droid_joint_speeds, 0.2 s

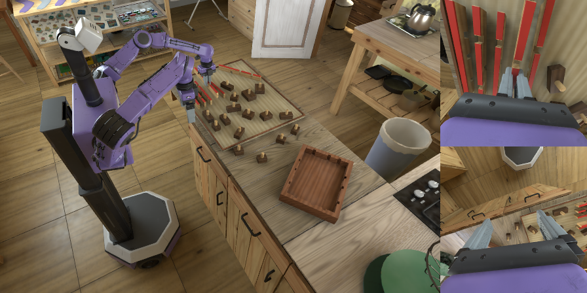R joints 170 31 42 106 4 -107 77, 393 -160 337, 0 0 -100, 0 100 0, 94. L joints 119 29 31 62 -20 -82 -47, 629 338 80, 0 -1 -100, 99 16 0, 11. Torso joints 761. Base. Camera 234 -984 1067, 22 62 -75, 94 -34 0

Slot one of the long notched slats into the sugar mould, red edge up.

[-0.01, -0.01, 0.00, -0.01, 0.00, 0.00, 0.00, 0.00, 0.27, -0.04, 0.01, -0.01, 0.19, -0.33, 0.54, 1.00, -0.001, 0.000, 0.000, 0.00]
